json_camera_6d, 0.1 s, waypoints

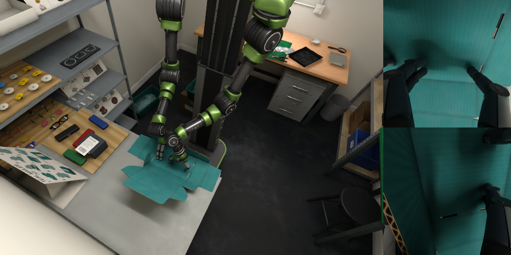R -168 147 1348, -1 78 63, -41 57 -71, 126, tips 0 -74 145, 12 75 147, -12 77 145. L -78 232 1258, -16 63 76, 88 44 -19, 78, tips 0 48 146, 12 -47 146, -12 -47 147. Base. Camera 1979, 6 -59 -80
{"right": {"position": [-0.168, 0.147, 1.348], "rotation": [0.911, 0.264, -0.316, -0.411, 0.568, -0.713], "gripper": 0.126, "thumb": [0.000, -0.074, 0.145], "index": [0.012, 0.075, 0.147], "middle": [-0.012, 0.077, 0.145]}, "left": {"position": [-0.078, 0.232, 1.258], "rotation": [0.454, -0.639, 0.621, 0.877, 0.443, -0.185], "gripper": 0.078, "thumb": [0.000, 0.048, 0.146], "index": [0.012, -0.047, 0.146], "middle": [-0.012, -0.047, 0.147]}, "base": [0.000, 0.000, 0.000]}

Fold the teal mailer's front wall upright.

{"right": {"position": [-0.168, 0.151, 1.355], "rotation": [0.911, 0.262, -0.318, -0.412, 0.579, -0.703], "gripper": 0.126, "thumb": [0.000, -0.075, 0.146], "index": [0.012, 0.074, 0.147], "middle": [-0.012, 0.071, 0.148]}, "left": {"position": [-0.039, 0.237, 1.222], "rotation": [0.471, -0.624, 0.624, 0.830, 0.553, -0.073], "gripper": 0.068, "thumb": [0.000, 0.041, 0.145], "index": [0.012, -0.042, 0.146], "middle": [-0.012, -0.042, 0.147]}, "base": [-0.001, -0.001, 0.000]}
